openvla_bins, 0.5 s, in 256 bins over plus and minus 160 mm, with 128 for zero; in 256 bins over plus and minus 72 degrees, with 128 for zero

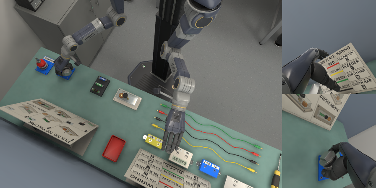R -472 -142 1252, -2 28 96, -81 56 -18, 43, tips 15 14 124, 23 72 125, 6 72 125, -10 43 56, -24 42 51. L 110 186 844, -11 75 65, 23 -62 75, 96, tips 15 12 123, 21 -106 124, 4 -106 125, -13 -107 122, -28 -104 102. Base. Camera 1181, -2 -34 -94

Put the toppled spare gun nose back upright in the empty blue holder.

149 141 124 132 139 163 75 128 128 128 128 128 128 128 128 128 128 128 128 128 128 128 128 128 128 128 128 128 255 128 128 128 128 128 128 128 128 128 128 128 128 128 128 128 128 128 128
